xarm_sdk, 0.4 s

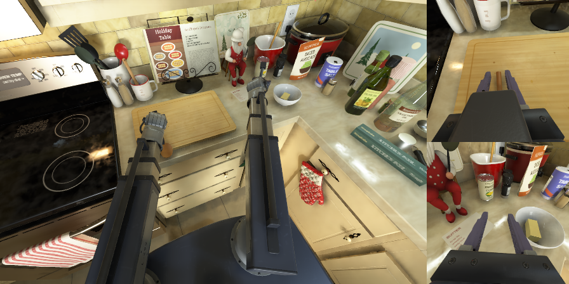R 681 -589 121, 61 -66 -44, -73 -68 0, 46. L 674 -8 66, 74 1 -67, 1 -100 0, 32. Camera 29 -29 678, 55 -23 -80, -39 -92 0
right.set_servo_cartesian([681.2, -588.9, 121.2, 179.7, -64.2, -47.0])
right.set_gripper_position(485)
left.set_servo_cartesian([673.8, -7.8, 66.5, 180.0, -48.2, 0.8])
left.set_gripper_position(339)

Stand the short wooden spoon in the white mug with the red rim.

right.set_servo_cartesian([680.8, -588.5, 120.9, 179.8, -64.2, -47.0])
left.set_servo_cartesian([669.1, -8.3, 57.1, 180.4, -45.0, 0.5])
